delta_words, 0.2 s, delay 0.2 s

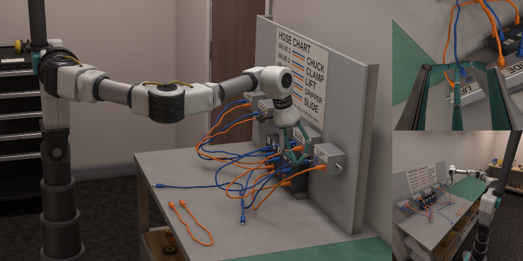R 325 805 1906, 27 96 9, 66 -25 71, 3, tips 0 -5 199, 10 6 197, -6 2 198. Base. Camera 1025, 0 34 94, 100 -1 0

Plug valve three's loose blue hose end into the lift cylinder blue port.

R right 3 away 1 tipaway 0 close 3t500505498i487492494m506498498 B500500500
